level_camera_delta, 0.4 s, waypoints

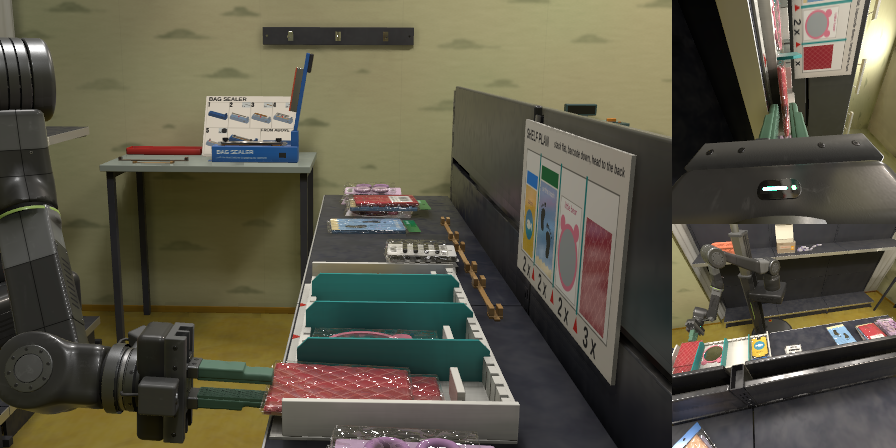R -74 323 693, 100 6 -2, 6 -100 0, 14. Base. Camera 342, 0 22 98, 100 0 0

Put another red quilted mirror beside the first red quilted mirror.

R485496501500500501500 B500500500
